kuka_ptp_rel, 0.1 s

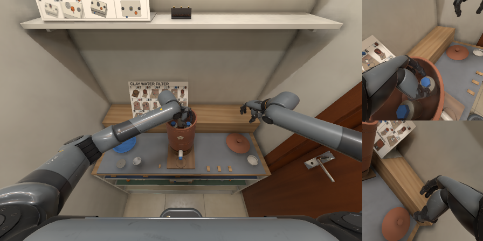R joints 24 84 -43 110 56 -40 28, 586 -375 366, 5 -10 -99, 96 27 2, 52, tips 17 12 124, 27 81 125, 6 81 124, -13 41 66. L joints 46 31 -55 96 50 -63 42, 570 -37 329, -27 -18 -95, -87 46 16, 20, tips 17 -21 123, 26 -72 124, 6 -43 73, -13 -41 65. Torso joints 925. Base. Head 0 50. Camera 128 0 875, 64 0 -77, 0 -100 0

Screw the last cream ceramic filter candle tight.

R: GRIP(52.4)
L: PTP_REL {A1 -0.80, A2 -0.12, A3 0.09, A4 0.92, A5 -2.71, A6 -0.78, A7 4.02}
L: GRIP(17.5)
